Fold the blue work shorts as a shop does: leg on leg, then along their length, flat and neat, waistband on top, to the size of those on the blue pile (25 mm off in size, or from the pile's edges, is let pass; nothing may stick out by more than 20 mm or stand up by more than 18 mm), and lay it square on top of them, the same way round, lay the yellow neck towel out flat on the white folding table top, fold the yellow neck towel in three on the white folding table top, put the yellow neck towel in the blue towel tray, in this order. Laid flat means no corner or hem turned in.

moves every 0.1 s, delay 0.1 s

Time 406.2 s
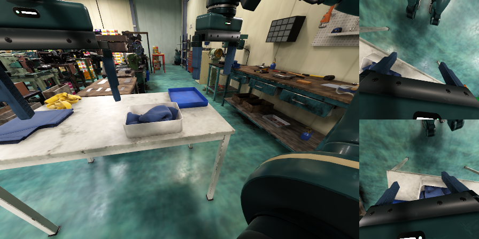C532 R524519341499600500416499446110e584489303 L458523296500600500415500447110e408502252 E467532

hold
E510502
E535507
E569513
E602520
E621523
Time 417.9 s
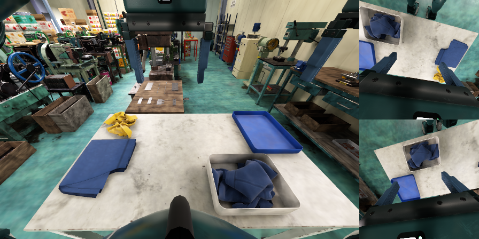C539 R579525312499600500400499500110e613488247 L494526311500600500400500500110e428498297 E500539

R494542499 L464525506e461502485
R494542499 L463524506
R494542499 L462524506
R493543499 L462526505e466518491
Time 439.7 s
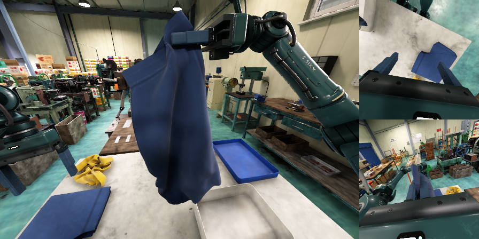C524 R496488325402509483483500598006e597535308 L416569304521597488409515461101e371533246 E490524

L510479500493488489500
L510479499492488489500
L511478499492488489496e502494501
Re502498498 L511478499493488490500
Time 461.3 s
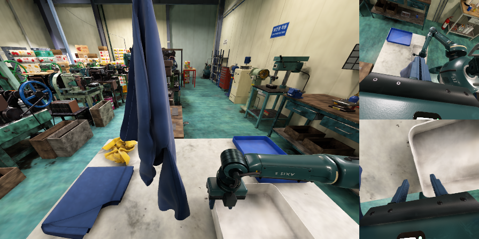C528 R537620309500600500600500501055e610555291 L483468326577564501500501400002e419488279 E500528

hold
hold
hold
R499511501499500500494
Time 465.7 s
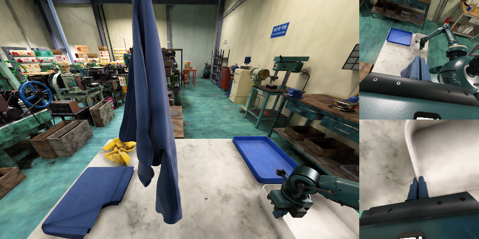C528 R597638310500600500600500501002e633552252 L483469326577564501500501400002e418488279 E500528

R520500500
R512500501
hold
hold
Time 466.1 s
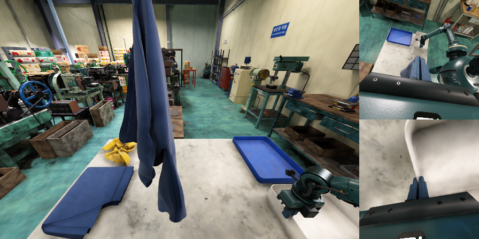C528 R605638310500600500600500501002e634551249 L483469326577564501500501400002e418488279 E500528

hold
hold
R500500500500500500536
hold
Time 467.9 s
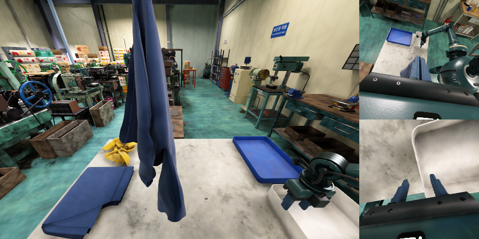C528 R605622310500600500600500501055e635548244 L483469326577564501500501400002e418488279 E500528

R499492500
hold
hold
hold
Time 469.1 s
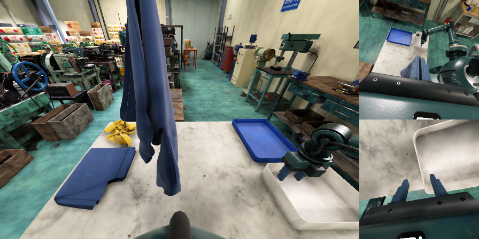C536 R604612311500600500600500501055e635544244 L483466327577564500500501400002e418485280 E500536

hold
hold
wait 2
R501499500 L500498500
R501493500e500491501 L500492500e499492499
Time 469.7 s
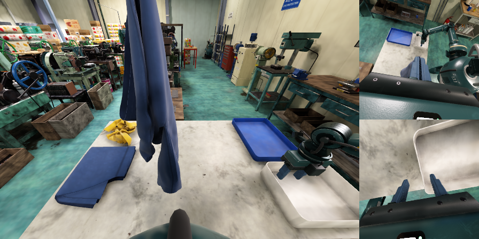C536 R604612311500600500600500501055e635544244 L483466327577564500500501400002e418485280 E500536

R500484500e500482501 L500484499e498483498
R500477500e500477501 L499476499e500477499
R499476499e500478500 L499476499e502477500
R500479500e500478501 L500478500e500479500
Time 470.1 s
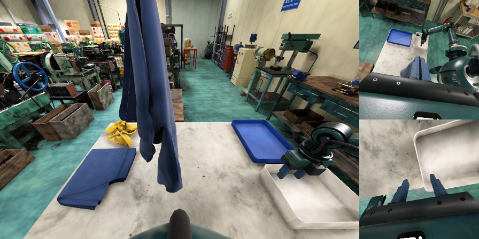C536 R604612312500600500600500501055e635544244 L482466326577564501500501400002e418485280 E500536

R500486500e500483501 L500485500e497484500
hold
hold
hold
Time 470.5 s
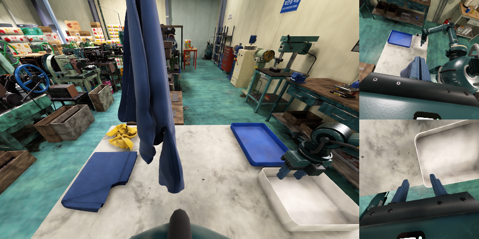C536 R604612312500600500600500501055e635544244 L482466326577564501500501400002e418485280 E500536

L501499500
hold
hold
R496497501502497502504 L499500503500494499500
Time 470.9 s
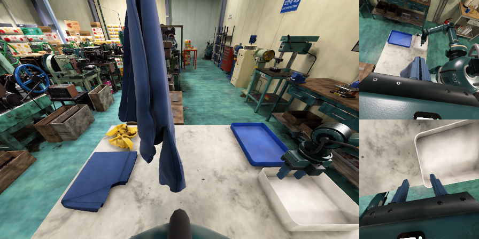C536 R604612312500600500600500501055e635544244 L482466326577564500500501400002e418485280 E500536

R492493503505493504500 L498501506500489498500
R489491504507492506500 L497501508501487498500
R488490504507492506500 L497501508501487498500
R488490505507491506500 L498502509501487499500
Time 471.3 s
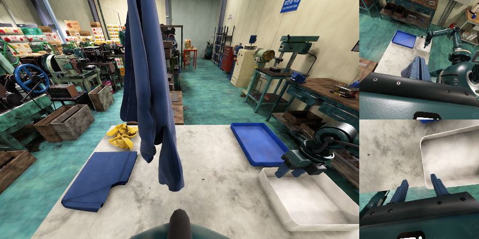C536 R602610312497600504600503507059e636543242 L482467328577563508510501400002e414485277 E500536

R488489506507491506500 L497503510501487499500
R487488505507492506500 L497503509501486499500
R487487505507492506504 L497503509501486498500
R487487505507492506500 L497502509501487498500
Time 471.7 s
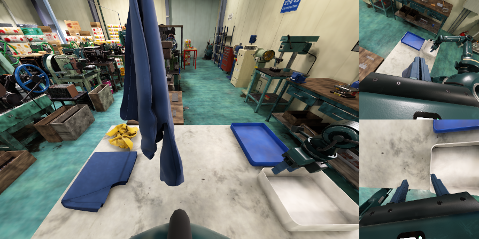C536 R596605315486598514597511521059e636543239 L481468333575562525531502405002e409485273 E500536

R487488505507492506500 L497503509501487498500
R486489505507491506500 L497503509501487499500
R485489505507491506500 L497503509501487499500
R485488505507492506500 L496502509501487499500
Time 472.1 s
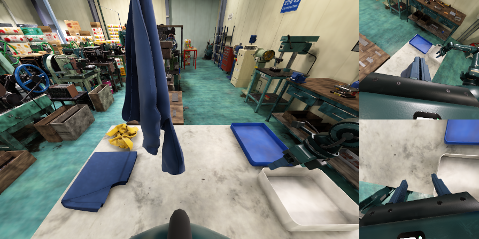C536 R592601317477595521593516532063e636543237 L480469336571560538546502411002e405485270 E500536

R485487505506492506500 L496502509501487499500e498494488
R484487505506492506500 L495502509501486498500
R484487505507492505504 L496502508501486498500
R484488505507491506500 L495502509501487499500
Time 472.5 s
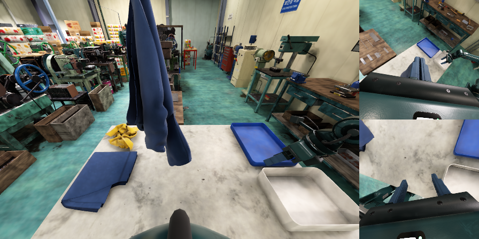C536 R585596319466590526587520545063e636543237 L478471340563558551562502421002e404483265 E500536

R486489505507491506500 L495503509501487499500
R486490505507492506500 L496503509501487499500e501499498
R485491504507492506500 L496502508501487499500e500501502
R484491503507492506500 L495502508501487499500e501501503
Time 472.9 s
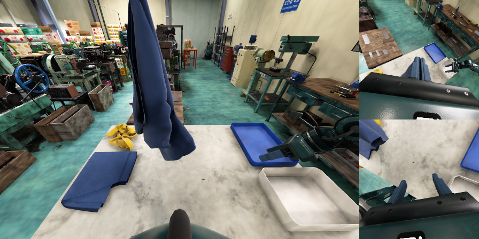C536 R578591321454583531578521559067e636542237 L476472345552556564577502437002e404482263 E500536

R484492504507492506500 L495502508501487498500
R483493504507493506500 L495502508501487499500e504497499
R484493504507495506500 L495501507501486500500e505497501
R484494504507496506500 L495501507502486500500
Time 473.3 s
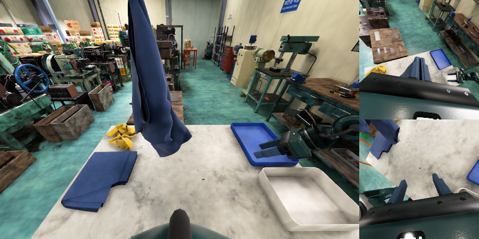C536 R571587323444576533569521569067e636543238 L474473348540555573588501452002e405482263 E500536

R483494504507496507500 L494501507502487500500e505499503
R482495504507495507500 L494500507502487500500e505500506
R482495503507496506500 L493501508502487500500
R482495503507496506500 L493502507502487500500
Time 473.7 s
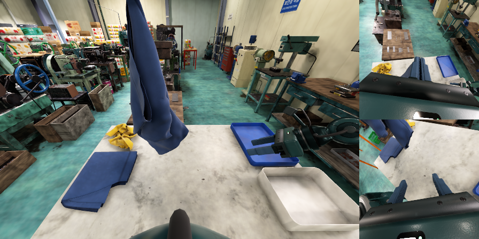C536 R564585325435567536562520576067e636543239 L472474352525553581595502470002e407481264 E500536

R482494503507496506500 L493501506501487500500e509495501
R482494504507495506500 L494500506501486500500e509497505
R481495505507495507500 L494501507502486500500
R481495504507496507500 L494501507502487500500
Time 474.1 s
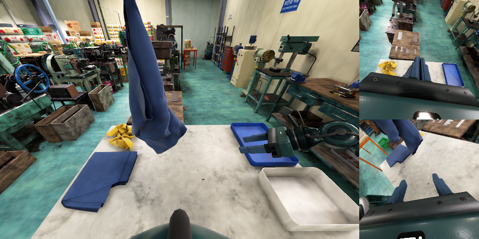C536 R557583326427557538556517581067e636543242 L469475355509552585599502489002e411479265 E500536

R481495503508496506500 L493500505502487500500
R482494503508496506500 L493500505502487500500
R483495504507496507500 L494501505502487500500
R483494504507496507500 L494502505501487501500e514498505
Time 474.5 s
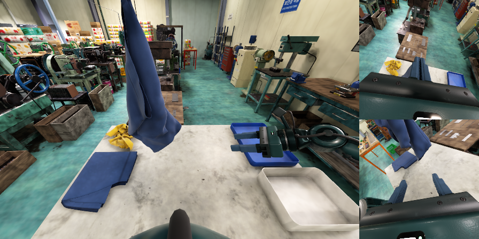C536 R549581328420546539549513586067e635544246 L466475357493550586600502508002e416477266 E500536

R483494503507496506500 L494501504501486501500
R484494503507496506500 L494500504502486500500e514499508
R484495502507496506500 L495500504502487500500
R485496501507495507500 L495501504502487500500
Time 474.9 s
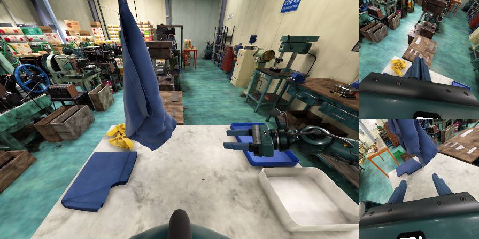C536 R542578329414534538543508590067e634546250 L463476359476548584596502527002e422476268 E500536

R486496501508495507500 L494500503502487500500
R488496501508496506500 L495500502502487500500
R490496501507496506500 L496500502501488500500
R494498501 L497500501501492501500
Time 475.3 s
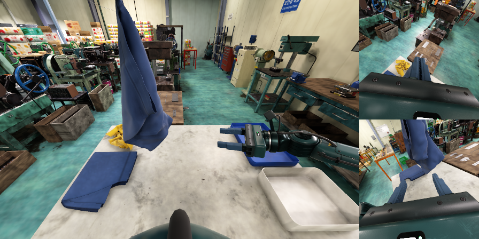C536 R536577330409522535537502593067e633549254 L461476361461547579590501544002e428475270 E500536

R498500501502499502500
R500499500 L499499499501499500500
hold
L500499499500500500500
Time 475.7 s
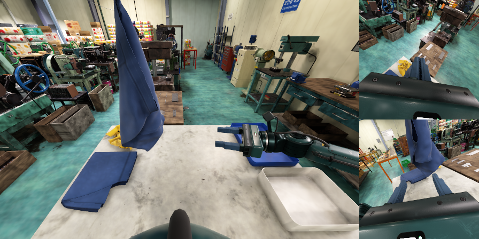C536 R534576330407517534534500594067e632551255 L460476361455546577586501550002e432475271 E500536

hold
hold
E505498
E521492
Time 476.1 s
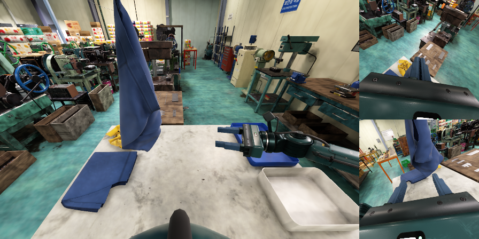C536 R534576330407517534534500594067e632551255 L460476361455546576586501550002e431475271 E500536

E538485
E543483
E531488
hold
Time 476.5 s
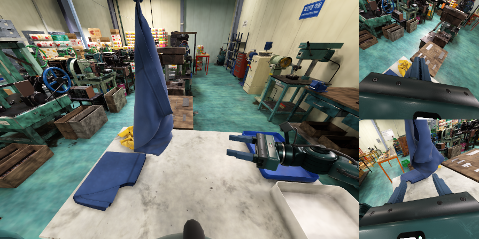C533 R546577325412517544545500589067e635552240 L475477365464546581592501540002e437476278 E507533

hold
hold
hold
hold
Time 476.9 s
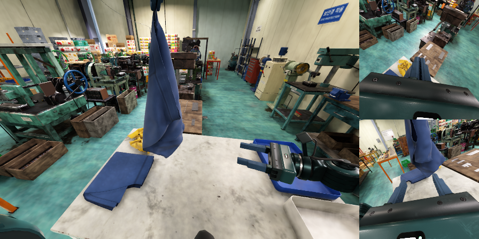C532 R551578322415517549550500587067e635553232 L483478366469546583594501535002e440477282 E510532

hold
hold
hold
hold
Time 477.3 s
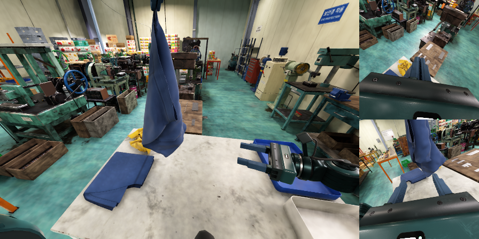C532 R551578322415517549550500587067e635553232 L483478366469546583594501535002e440477282 E510532

hold
hold
hold
hold
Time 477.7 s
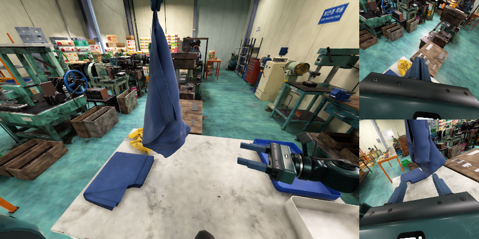C532 R551578322415517549550500587067e635553232 L483478366469546583594501535002e440477282 E510532

hold
hold
hold
hold
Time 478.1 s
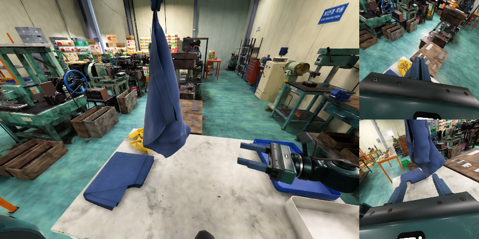C532 R551578322415517549550500587067e635553232 L483478366469546583594501535002e440477282 E510532

hold
hold
hold
hold
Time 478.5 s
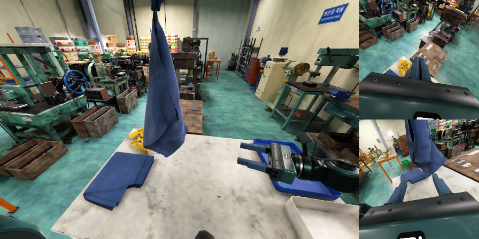C532 R551578322415517549550500587067e635553232 L483478366469546583594501535002e440477282 E510532

hold
hold
hold
hold
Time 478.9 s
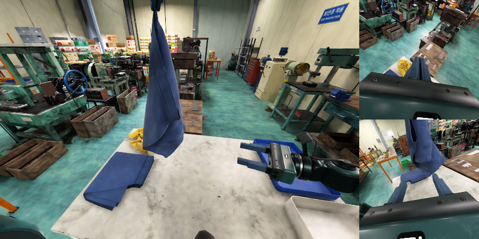C532 R551578322415517549550500587067e635553232 L483478366469546583594501535002e440477282 E510532

hold
hold
hold
hold
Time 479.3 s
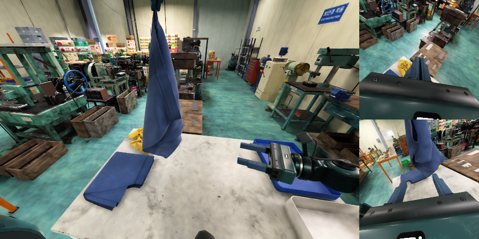C532 R551578322415517549550500587067e635553232 L483478366469546583594501535002e440477282 E510532

hold
hold
R489495507500499501503
R479491513501497502500e496501526
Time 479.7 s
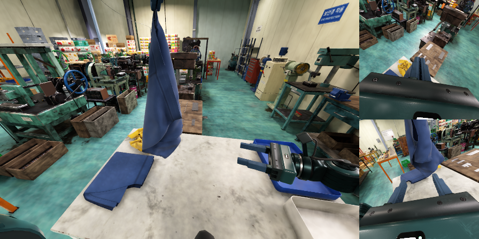C532 R551578322415517549550500587067e635553232 L483478366469546583594501535002e440477282 E510532

R474488517501496502495 L500500501
R476487518501497502494
R476488517501497502500
R476488517501497503500
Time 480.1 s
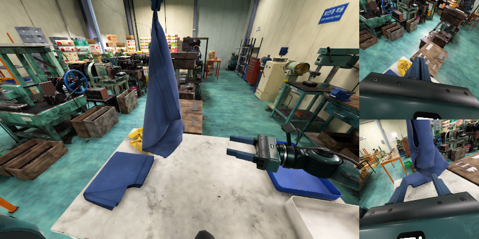C532 R542573329412515545546500589064e633553243 L483478366469546583594501535002e440477282 E510532

R476488517501497503500
R476488516502497502500
R476487516502496502500
R476487516501496503503 L500499499
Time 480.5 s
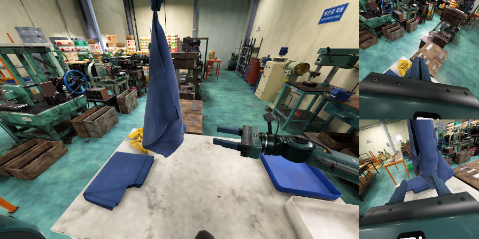C532 R532568336410510541542500591064e629555255 L483478366469546583594501535002e440477282 E510532

R476487517501497503500
R476488517501497502496
R476488517501497502500
R476488516501497502500
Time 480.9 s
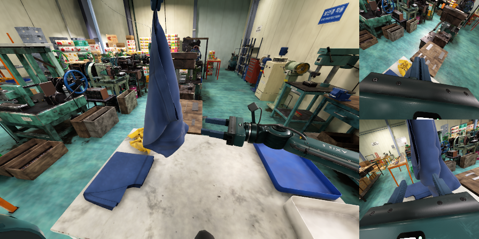C532 R522563343407507536537500593065e622556267 L483478366469546583594501535002e440477282 E510532

R485492510501499502500
hold
hold
hold
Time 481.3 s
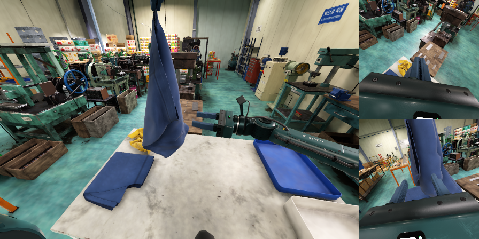C532 R515560347406504534534500594061e617556273 L483478366469546583594501535002e440477282 E510532

hold
hold
hold
hold
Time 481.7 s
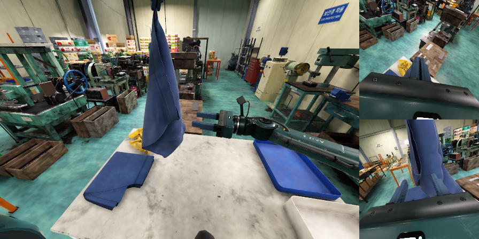C532 R515560347406504534534500594061e617556273 L483478366469546583594501535002e440477282 E510532

hold
R489499501500498500492
R478497501500497500485
R472496502500496500500
